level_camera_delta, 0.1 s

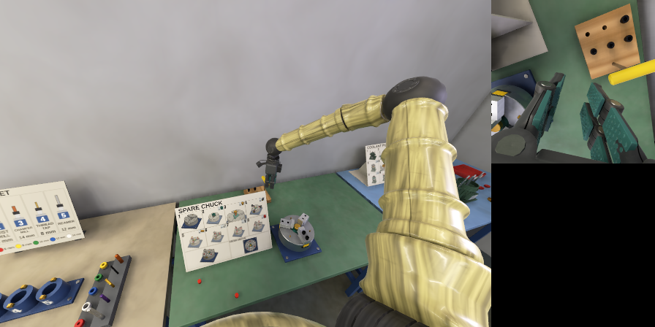R 139 617 705, -1 100 -1, 34 2 94, 34. Base. Camera 833, 0 57 82, 100 0 0

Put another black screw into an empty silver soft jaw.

R461500553501475500500 B500500500
